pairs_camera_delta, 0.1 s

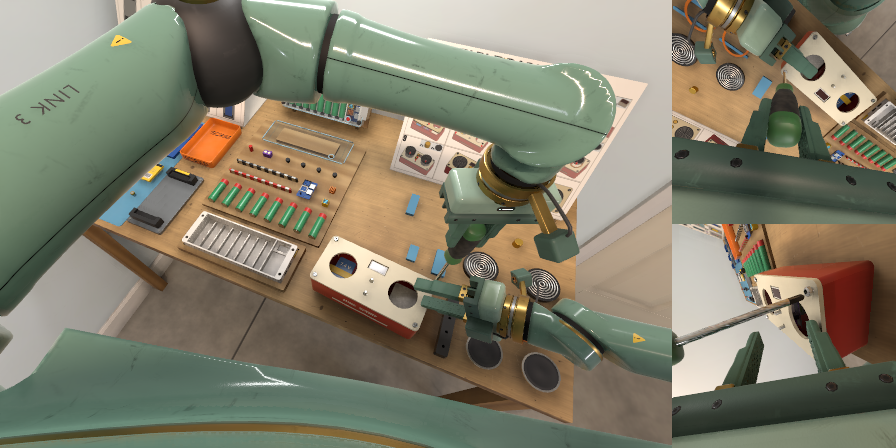R 155 121 552, -81 -13 58, 37 65 67, 49. L 182 19 446, -1 52 85, -100 0 0, 29. Base. Camera 637, 0 -53 -85

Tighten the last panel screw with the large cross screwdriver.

R: position x=+0 y=+2 z=+3 rotation rx=-0.4 ry=+0.2 rz=+0.0 grip=+1 | L: position x=-1 y=-1 z=+0 rotation rx=+0.5 ry=-13.7 rz=-22.1 grip=-9 | base forward=+0 left=+0 turn_left=+0.0
